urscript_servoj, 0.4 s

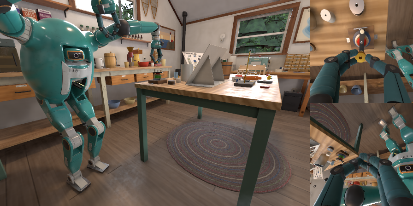R joints 103 53 -44 90 -64 95 30, 481 -47 1063, -20 50 -84, -82 -56 -13, 0, tips 0 -4 144, 12 3 146, -12 3 146. L joints 122 5 97 99 -95 -99 -14, 474 433 960, 1 1 -100, -42 -91 -2, 16, tips 0 17 145, 12 -16 147, -12 -17 147. Torso joints 408. Base. Camera 945 -552 936, -43 86 -29, 90 44 -2
servoj([1.7983, 0.9307, -0.7618, 1.5736, -1.1211, 1.6613, 0.5318]) # right
rq_move(255) # right
set_thumb([0.000, -0.004, 0.144]) # right
set_index([0.012, 0.003, 0.146]) # right
set_middle([-0.012, 0.003, 0.146]) # right
servoj([2.1253, 0.0880, 1.6882, 1.7341, -1.6581, -1.7203, -0.2521]) # left
rq_move(222) # left
set_thumb([0.000, 0.017, 0.145]) # left
set_index([0.012, -0.016, 0.147]) # left
set_middle([-0.012, -0.017, 0.147]) # left
set_torso([0.408])
set_base([0.000, 0.000, 0.0000])

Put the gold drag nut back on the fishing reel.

set_thumb([0.000, 0.002, 0.141]) # right
set_index([0.012, -0.001, 0.144]) # right
set_middle([-0.012, -0.003, 0.143]) # right
servoj([2.0701, 0.0641, 1.7256, 1.7457, -1.5930, -1.6813, -0.2448]) # left
rq_move(253) # left
set_thumb([0.000, 0.010, 0.142]) # left
set_index([0.012, -0.010, 0.145]) # left
set_middle([-0.012, -0.010, 0.144]) # left
set_base([0.000, 0.000, 0.0001])
